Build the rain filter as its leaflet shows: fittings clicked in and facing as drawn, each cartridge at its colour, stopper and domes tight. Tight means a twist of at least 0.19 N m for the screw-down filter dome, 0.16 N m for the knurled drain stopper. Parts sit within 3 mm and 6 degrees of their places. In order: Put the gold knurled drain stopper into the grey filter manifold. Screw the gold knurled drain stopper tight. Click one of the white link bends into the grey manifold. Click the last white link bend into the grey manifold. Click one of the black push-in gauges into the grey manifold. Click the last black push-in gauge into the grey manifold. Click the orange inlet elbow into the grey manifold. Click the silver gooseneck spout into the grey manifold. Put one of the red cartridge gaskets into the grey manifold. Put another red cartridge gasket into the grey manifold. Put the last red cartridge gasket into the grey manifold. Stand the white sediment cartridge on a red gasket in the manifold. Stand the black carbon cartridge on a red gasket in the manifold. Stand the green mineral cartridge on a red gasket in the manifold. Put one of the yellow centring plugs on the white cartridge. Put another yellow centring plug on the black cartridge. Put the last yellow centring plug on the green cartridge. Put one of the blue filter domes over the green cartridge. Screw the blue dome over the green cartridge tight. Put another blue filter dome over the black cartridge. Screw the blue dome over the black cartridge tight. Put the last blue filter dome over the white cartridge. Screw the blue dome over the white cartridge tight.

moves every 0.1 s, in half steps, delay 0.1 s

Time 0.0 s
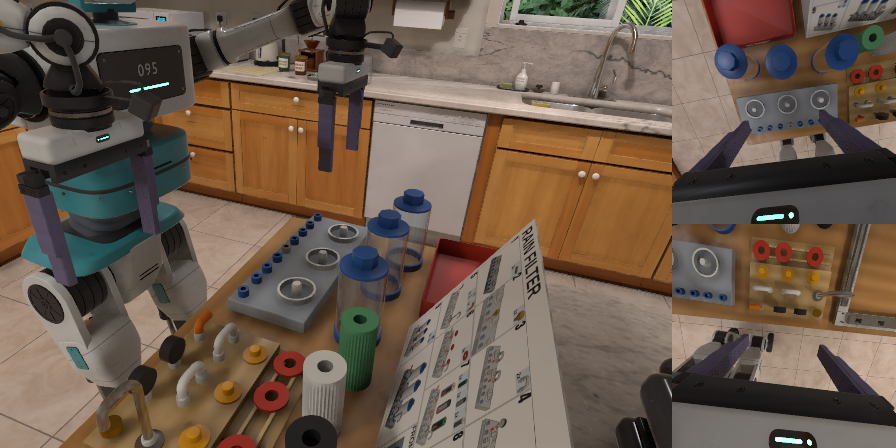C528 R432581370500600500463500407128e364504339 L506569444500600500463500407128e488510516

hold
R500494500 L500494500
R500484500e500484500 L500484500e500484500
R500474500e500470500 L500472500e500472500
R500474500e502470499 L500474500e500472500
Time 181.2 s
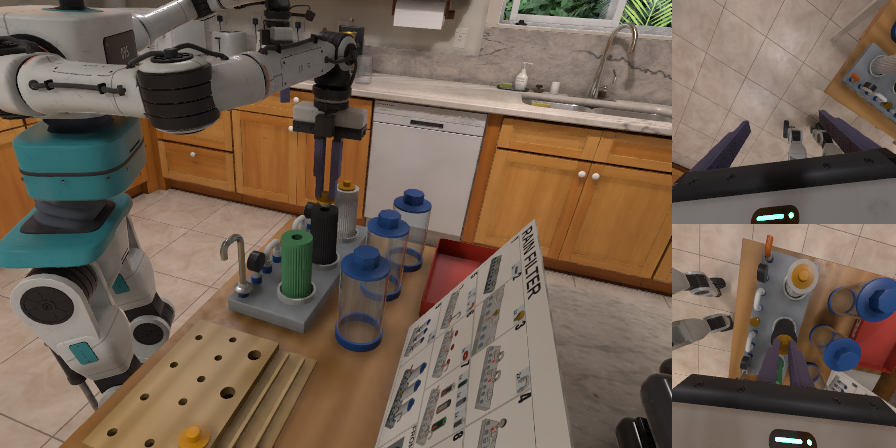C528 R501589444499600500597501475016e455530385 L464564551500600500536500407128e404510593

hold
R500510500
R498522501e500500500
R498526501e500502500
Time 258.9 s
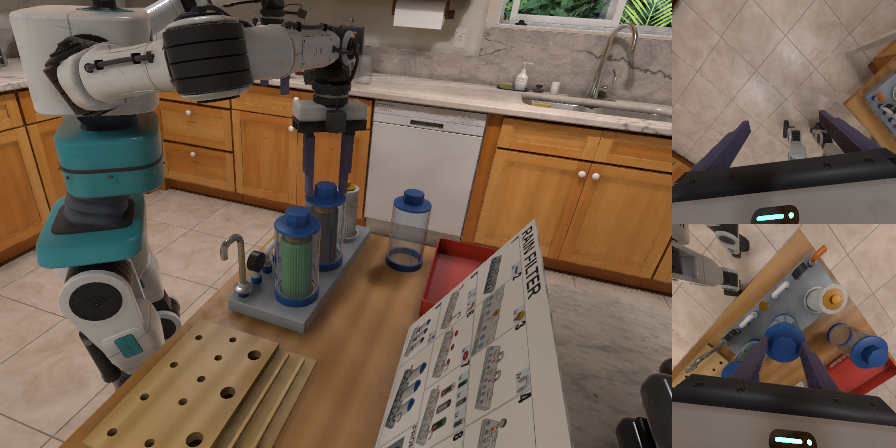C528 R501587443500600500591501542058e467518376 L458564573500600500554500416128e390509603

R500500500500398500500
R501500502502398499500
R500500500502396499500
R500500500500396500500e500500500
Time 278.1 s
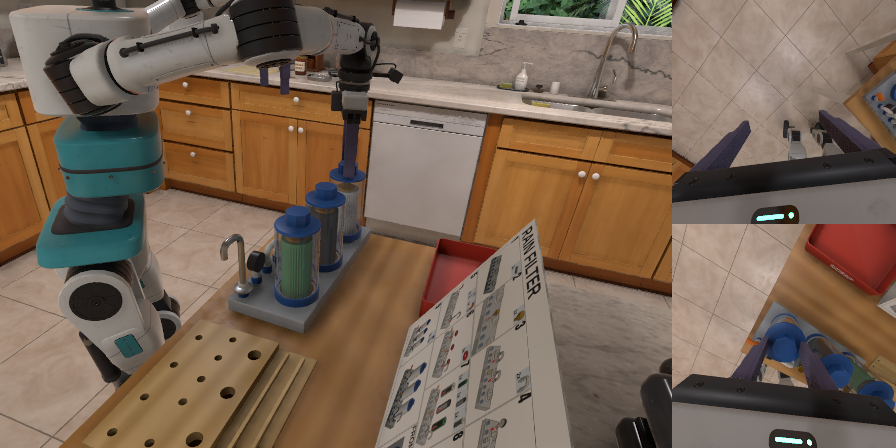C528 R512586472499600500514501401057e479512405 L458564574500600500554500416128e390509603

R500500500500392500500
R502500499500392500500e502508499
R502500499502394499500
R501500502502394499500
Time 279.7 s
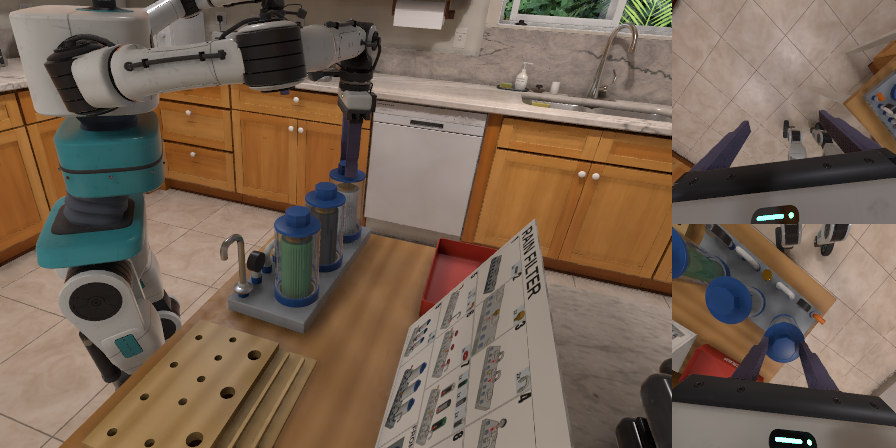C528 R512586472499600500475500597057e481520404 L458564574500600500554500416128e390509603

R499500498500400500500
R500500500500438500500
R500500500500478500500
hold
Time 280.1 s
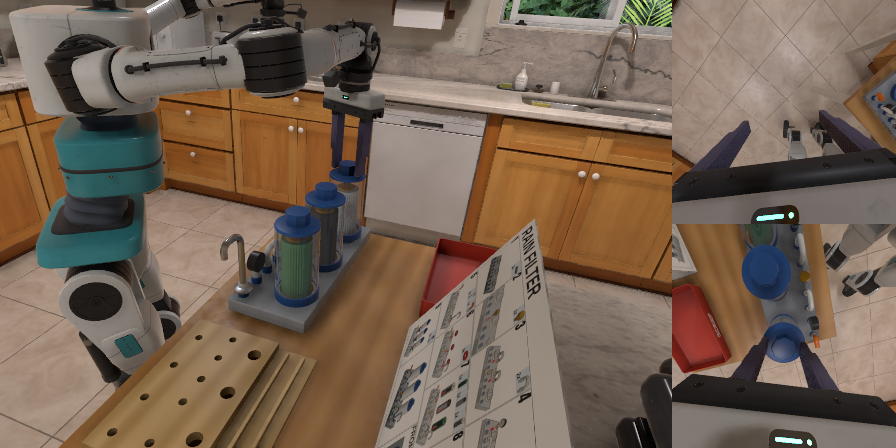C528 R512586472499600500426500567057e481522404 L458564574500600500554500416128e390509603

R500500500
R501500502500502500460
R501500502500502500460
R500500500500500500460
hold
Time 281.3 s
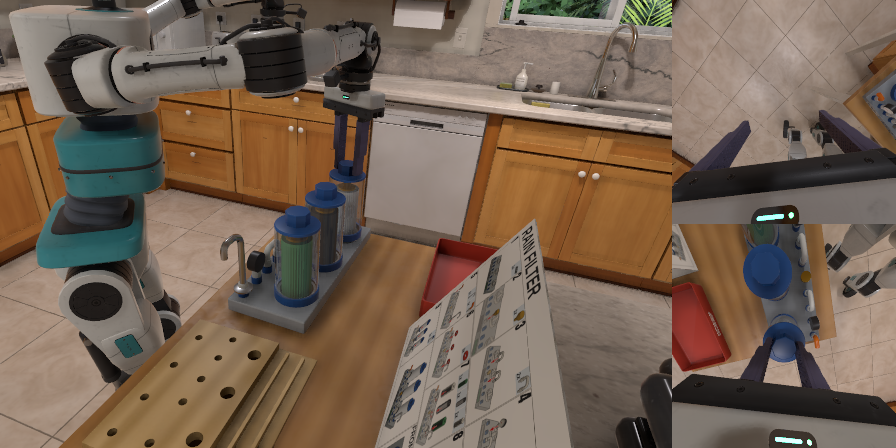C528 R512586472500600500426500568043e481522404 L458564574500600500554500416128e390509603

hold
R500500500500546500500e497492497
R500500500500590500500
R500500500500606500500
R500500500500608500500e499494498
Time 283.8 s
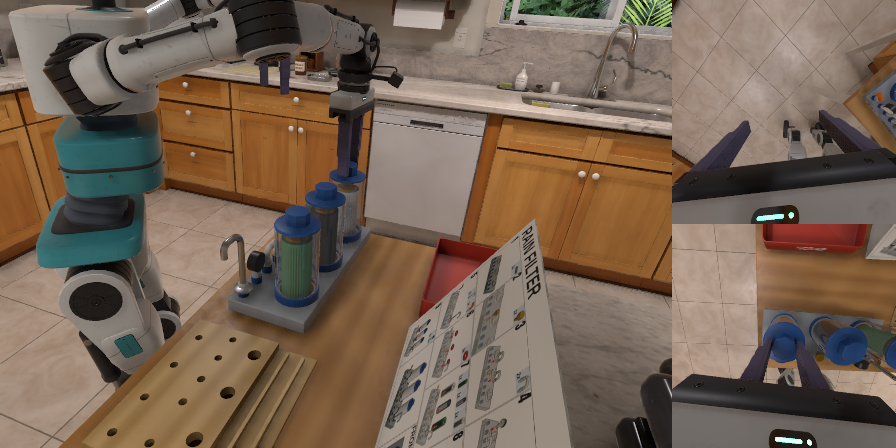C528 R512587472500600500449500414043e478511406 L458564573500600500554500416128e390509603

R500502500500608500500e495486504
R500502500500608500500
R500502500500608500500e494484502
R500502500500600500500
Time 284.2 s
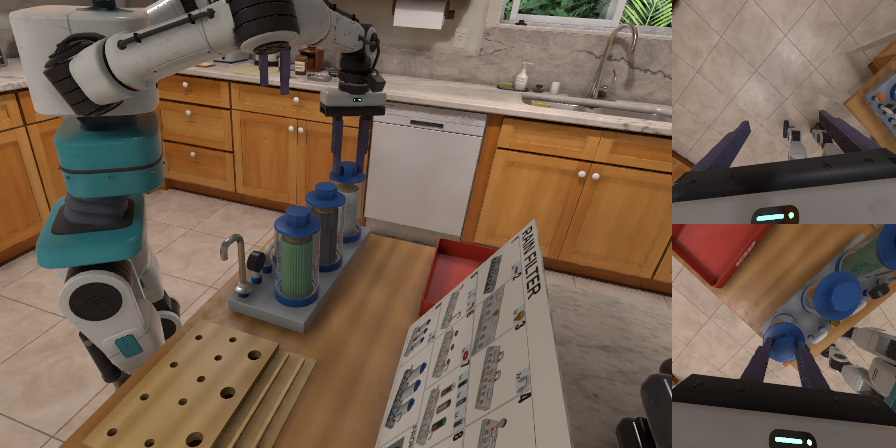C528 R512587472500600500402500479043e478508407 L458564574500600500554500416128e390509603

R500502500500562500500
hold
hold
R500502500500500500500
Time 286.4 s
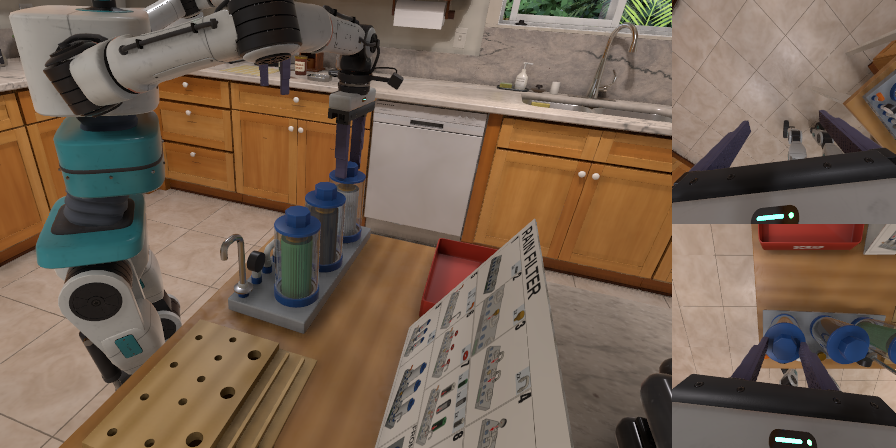C528 R512587472500600500463500407058e479511406 L458564574500600500554500416128e390509603

R500500500500394500500
R500500500500392500500e502506499
R500500500500392500500
R500500500500392500500
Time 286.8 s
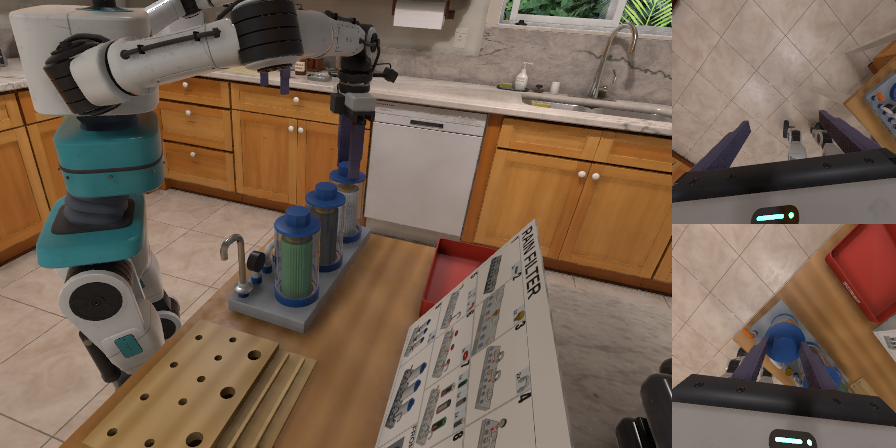C528 R512587472500600500542500409058e479513405 L458564573500600500554500416128e390509603

R500502500500392500500e502512496
R500500500502392499500
R500500500500392500500e502508499
R500500500500392500500
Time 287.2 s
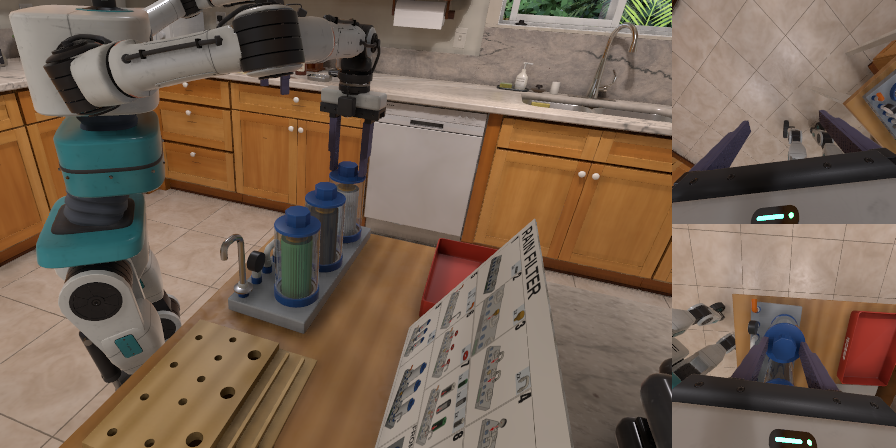C528 R512587472500600500595500469058e480516404 L458564574500600500554500416128e390509603

R500500500500392500500
R500500500500394500500e500506497
R500500500502394499500
R500498500502392499500
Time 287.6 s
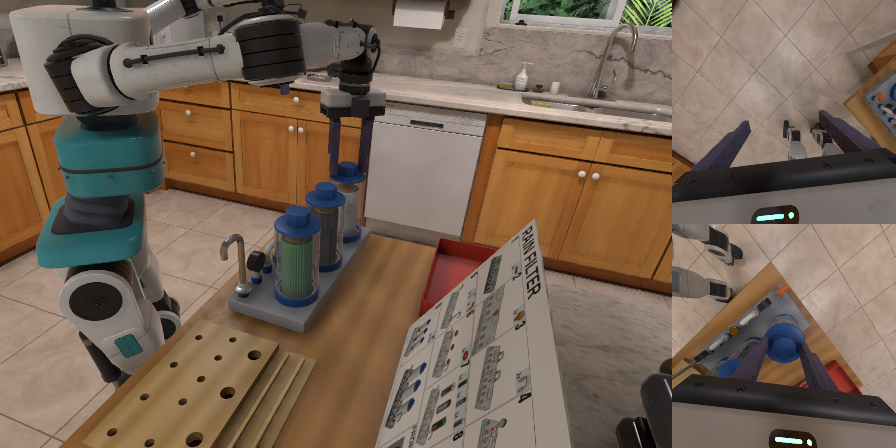C528 R512587472499600500588501547058e480518404 L458564573500600500554500416128e390509603

R500500500500392500500e500508497
R500500500500392500500
R500500500500392500500e500502500
R500500500500392500500
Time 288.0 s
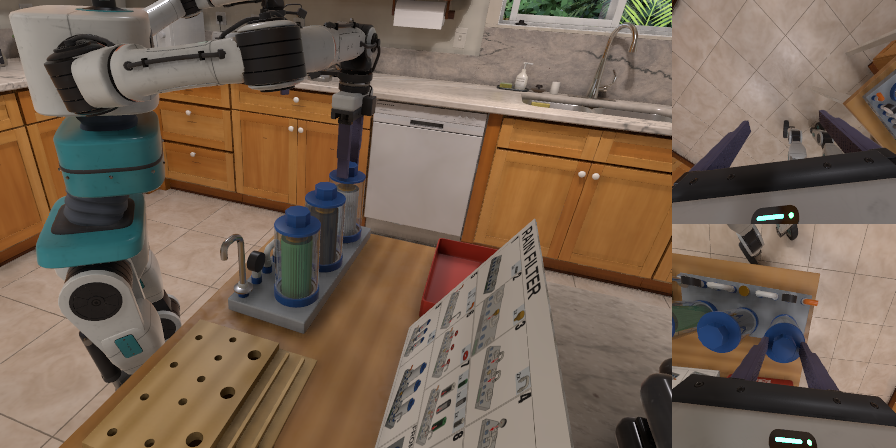C528 R512587472499600500525500597058e481520404 L458564574500600500554500416128e390509603

R501500502502392499500
R500500500503392500500e502506499
R499500498500400500500
R500500500500438500500
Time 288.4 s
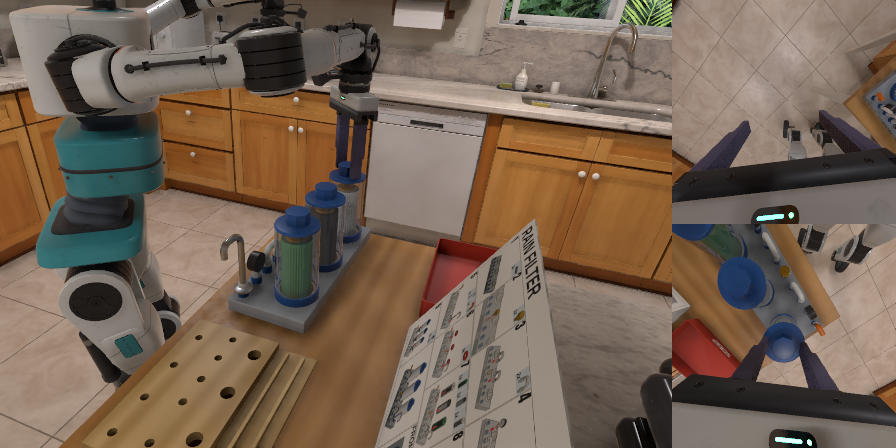C528 R512587472499600500439499579058e481522404 L458564573500600500554500416128e390509603

R500502500500478500500
hold
hold
R500498500500502500460
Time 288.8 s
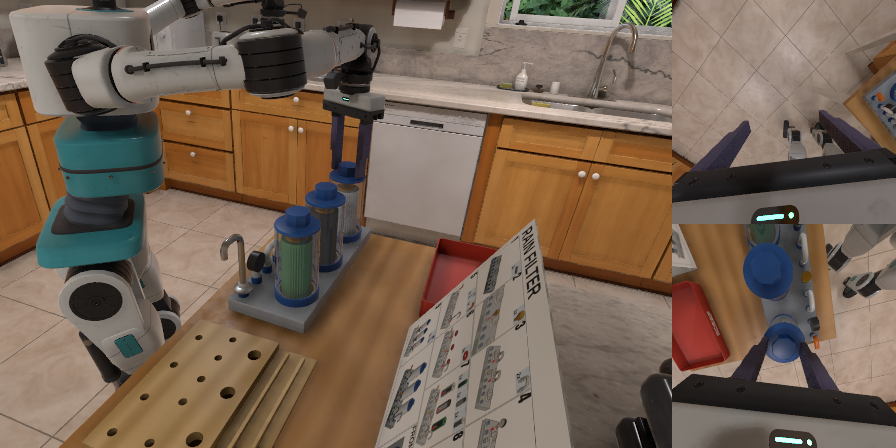C528 R512587472499600500425499567058e481522404 L458564573500600500554500416128e390509603

R500498500500500500460
R500500500500500500460
hold
R500500500500500500460
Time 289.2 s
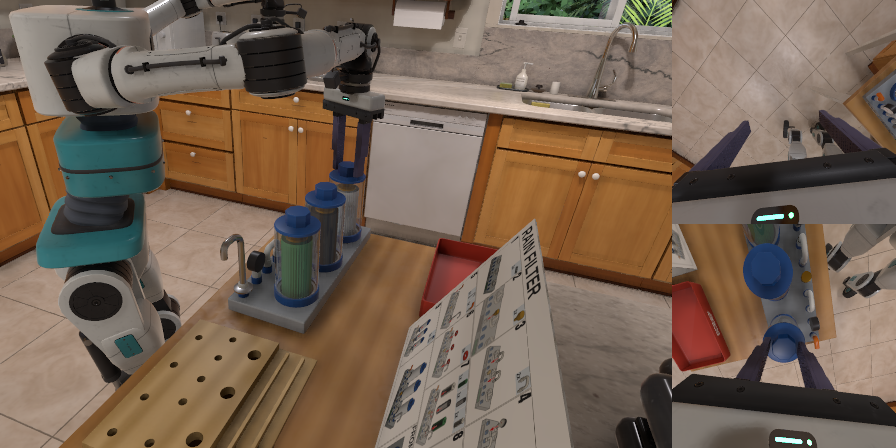C528 R512587472500600500426500567043e481522404 L458564573500600500554500416128e390509603

R500500500500500500490
R500500500500500500490
R500500500500500500490
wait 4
R500500500500546500500
R500502500500592500500e500492503
R500502500500606500500
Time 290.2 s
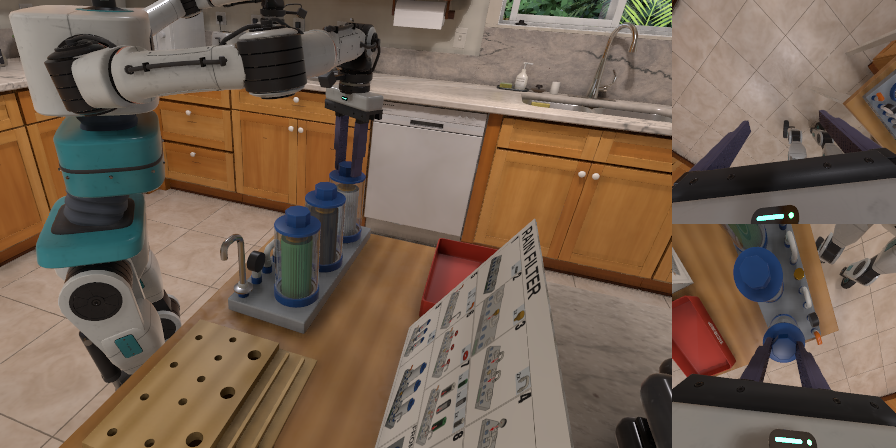C528 R512587472500600500444500583043e481522404 L458564573500600500554500416128e390509603

R500502500498606501500
R500502500498608501500e498492501
R500502500498608501500
R500502500498608501500e498492501
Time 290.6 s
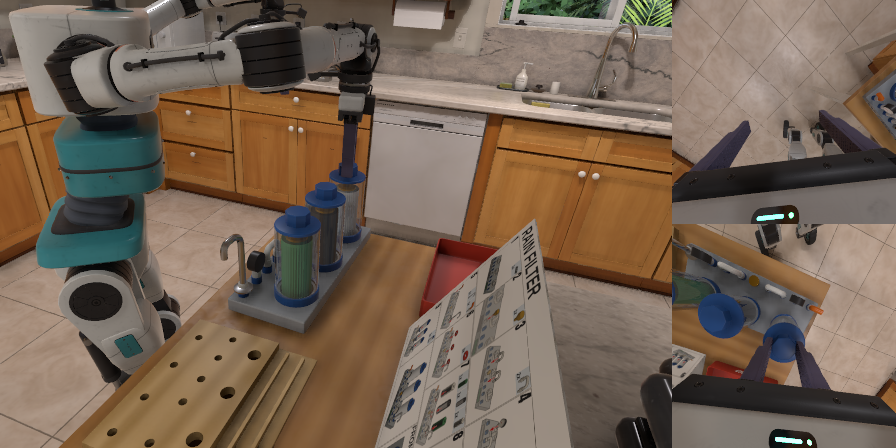C528 R512587472500600501521500598043e480520404 L458564573500600500554500416128e390509603

R500502500498608501500
R500502500498608501500e498488504
R500502500498608501500
R500502500500608503500
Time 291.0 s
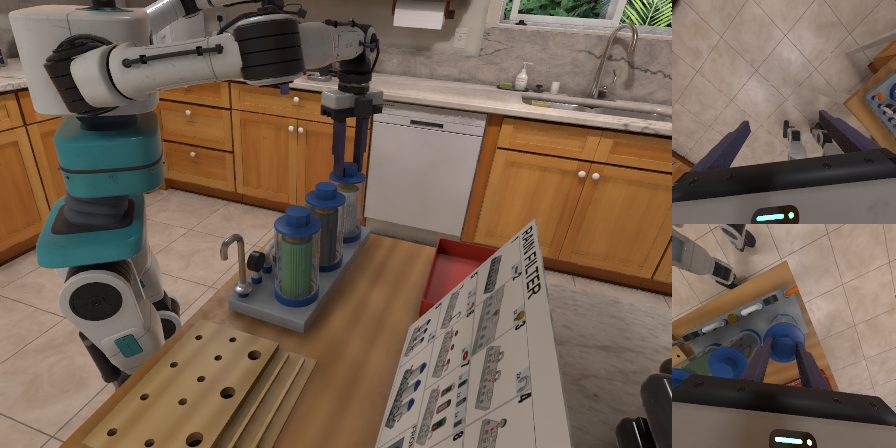C528 R512587472500600500590499543043e480518404 L458564573500600500554500416128e390509603

R500502500500608503500e500490506
R500502500500608503500
R500502500500608503500
R500502500500608503500e498492504
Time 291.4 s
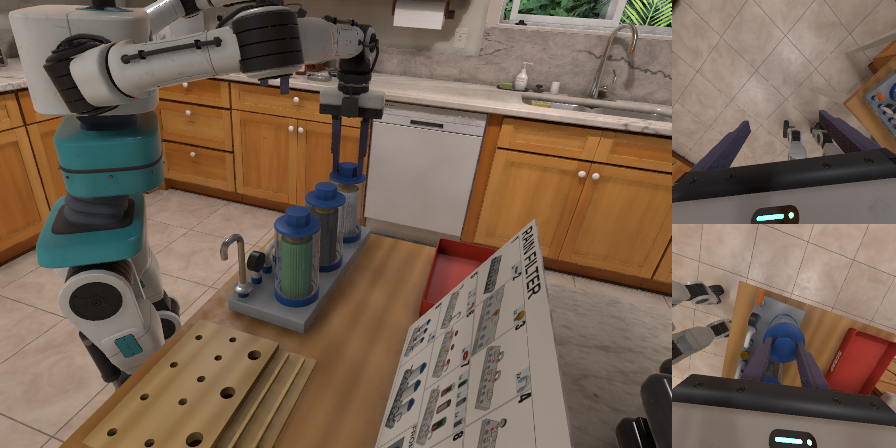C528 R512587472501600500596499473043e480516404 L458564574500600500554500416128e390509603

R500502500500606503500
R500502500500606503500
R500502500500608503500e498488504
R500502500501608502500
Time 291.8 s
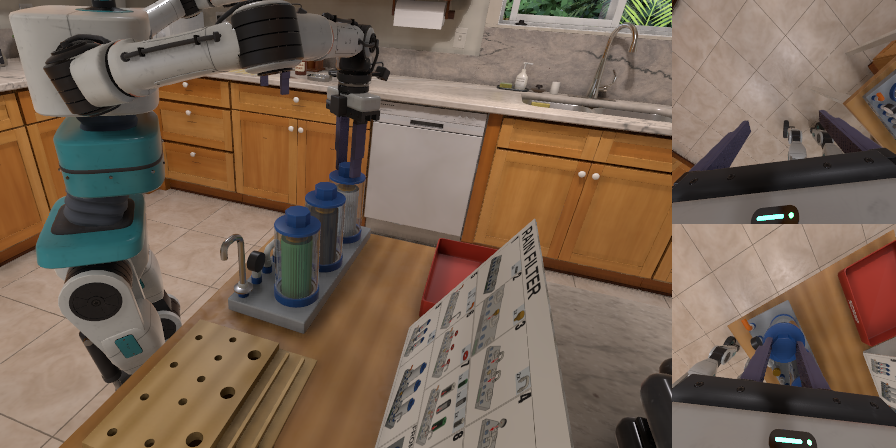C528 R512587472500600500547499412043e479515405 L458564574500600500554500416128e390509603

R500502500501608502500
R500502500501608502500e497490503
R500502500501608502500
R500502500501608502500e496488501
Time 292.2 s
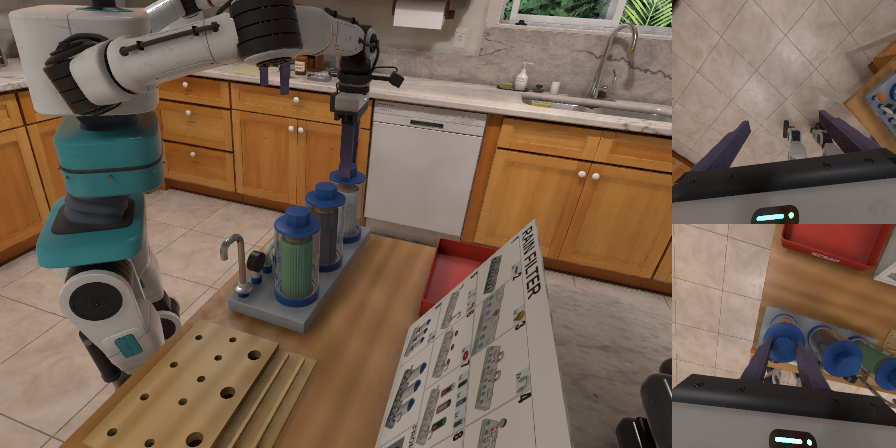C528 R512587472500600499467499405043e479512406 L458564574500600500554500416128e390509603

R500502500501608502500
R500502500501608502500e497488503
R500502500501608502500
R500502500500608500500e495484504
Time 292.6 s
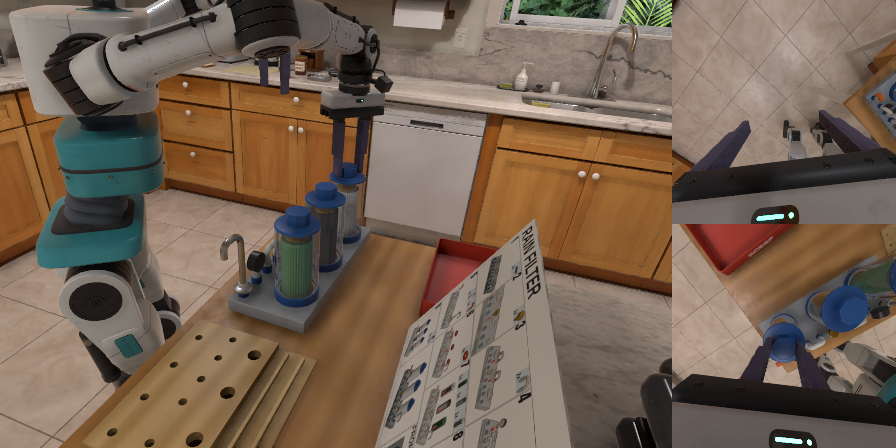C528 R512587472500600500405500469043e478508407 L458564574501600500554500416128e390509603

R500502500500600500500
R500502500500562500500
hold
hold
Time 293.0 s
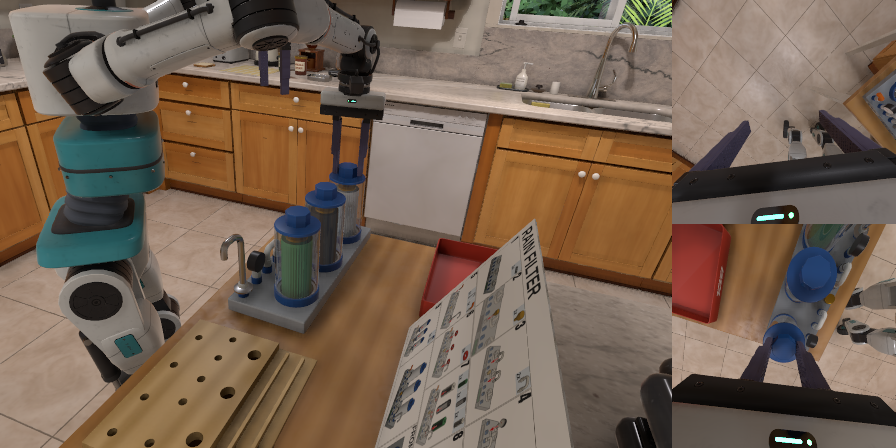C528 R512587472500600500401500516043e477506407 L458564574500600500554500416128e390509603

R500502500500500500500
hold
hold
R500502500500498500515
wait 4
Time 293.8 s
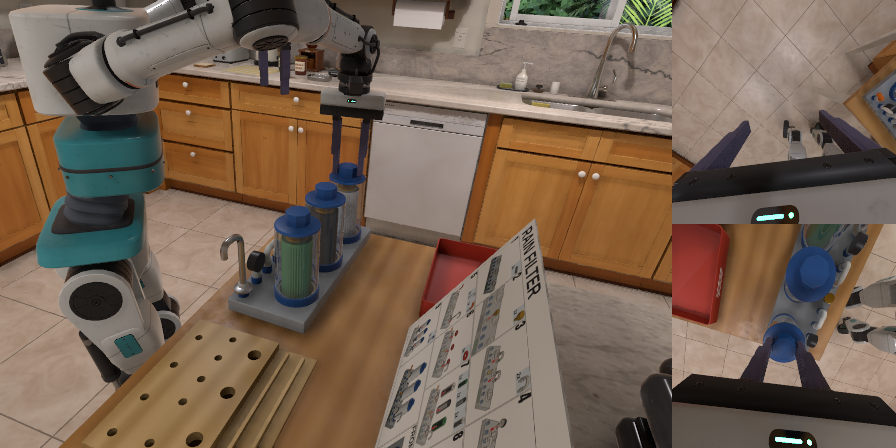C528 R512587472499600500401499517055e477507407 L458564574500600500554500416128e390509603

hold
hold
hold
R501500502500454500500
R501500502500408500500e503510497
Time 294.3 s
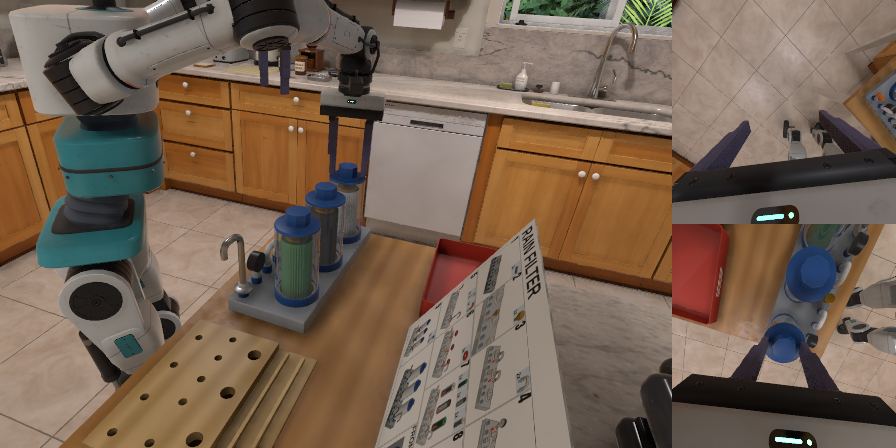C528 R512588472500600500400500502058e478507407 L458564574500600500554500416128e390509603

R500500500500392500500
R500500500500390500500
R499500498500390500500e503514495
R500500500501390502500
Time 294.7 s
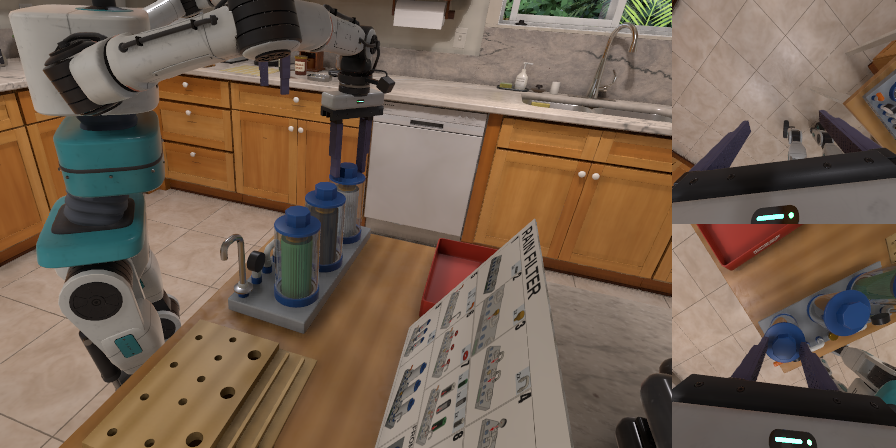C528 R512588472500600500423500436058e478510406 L458564573500600500554500416128e390509603

R500500500501390502500e503510497
R500500500502390499500
R500500500502390499500
R500500500500390500500e502510499
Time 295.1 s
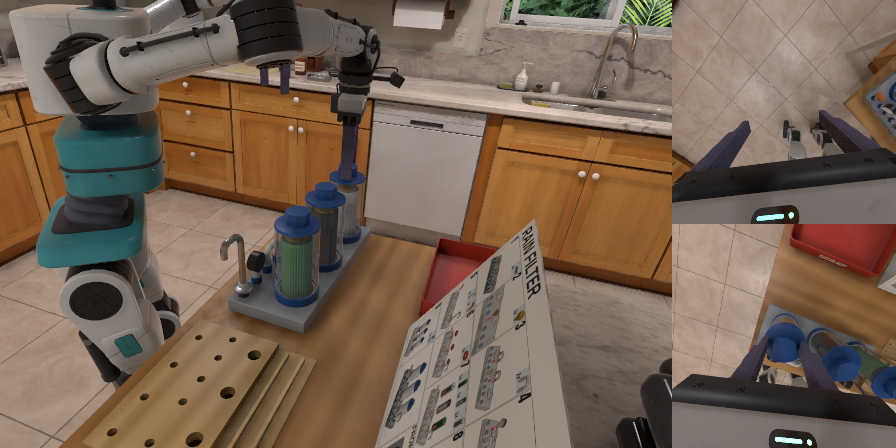C528 R512587472499600501496501400058e479512405 L458564573500600500554500416128e390509603

R500500500500390500500
R500500500500390500500
R500500500502390499500e503508500
R500500500502390499500
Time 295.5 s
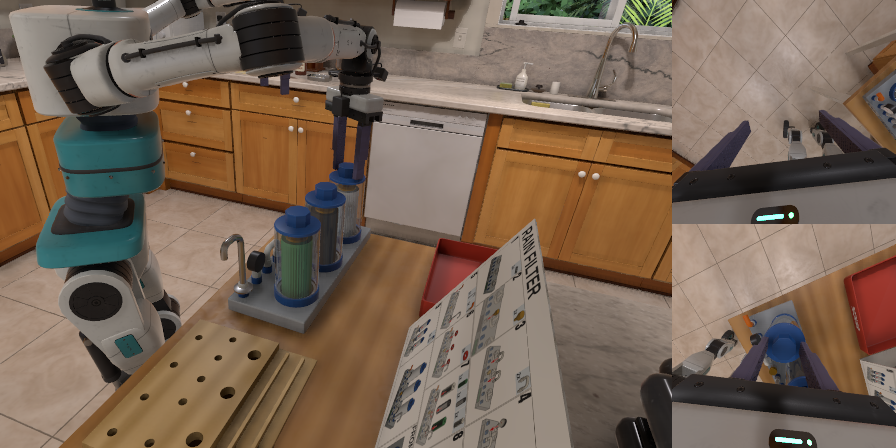C528 R512587472499600501578501438058e480516405 L458564574500600500554500416128e390509603

R500500500500390500500
R500500500500390500500e502508499
R500500500502390499500
R500500500502390499500
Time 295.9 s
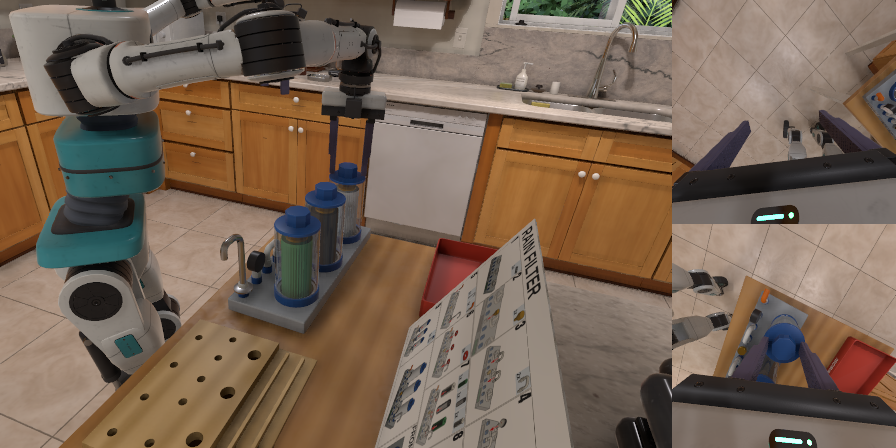C528 R512587472499600500600501506058e480517405 L458564574500600500554500416128e390509603

R500500500502390499500e502508499
R500500500502398499500
R500500500500438500500
R500500500500478500500
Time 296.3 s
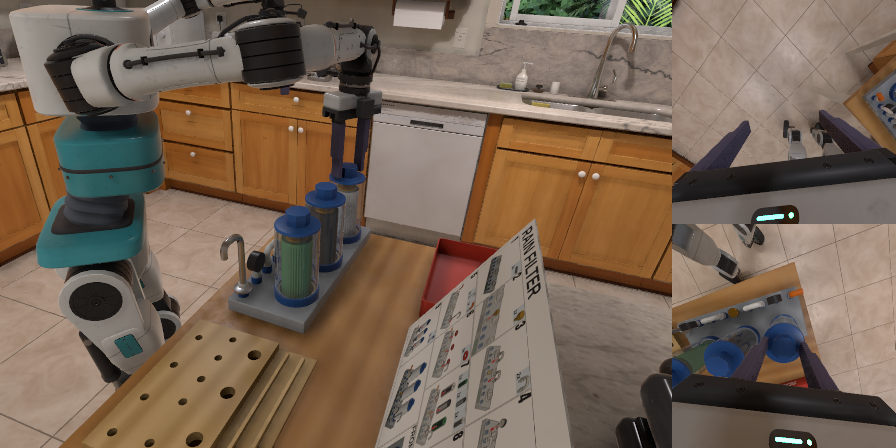C528 R512587472499600501568500573058e480519404 L458564574500600500554500416128e390509603

hold
hold
R500500500500502500460
R500500500500500500460
R500500500500500500460
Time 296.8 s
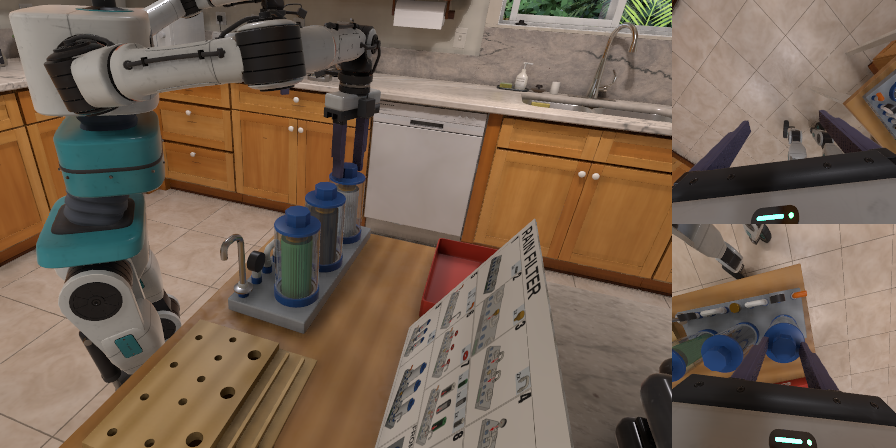C528 R512587472499600501565500576057e480520404 L458564574500600500554500416128e390509603

R500500500500500500460
R500500500500500500490
R500500500500500500490
R500500500500500500490
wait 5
R500500500499544498500e498492501
R500500500499588498500
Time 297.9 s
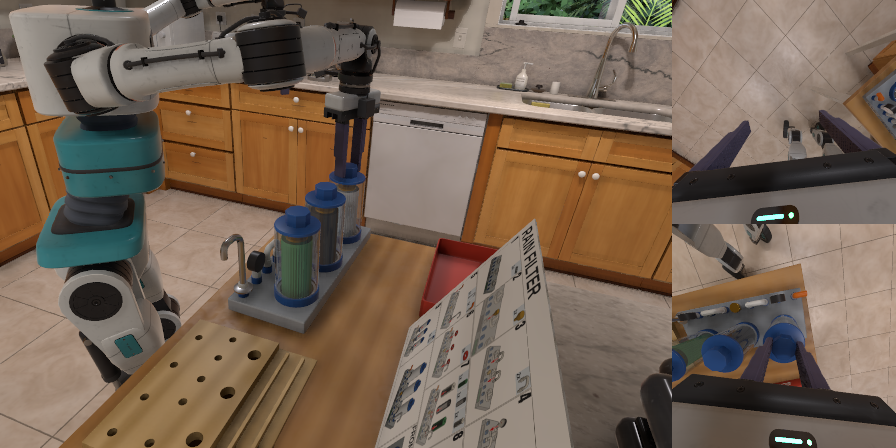C528 R512587472499600501568500573042e480520404 L458564573500600500554500416128e390509603

R500500500498602501500e497490500
R500500500498602501500
R500500500498604501500
R500500500498604501500e498488504
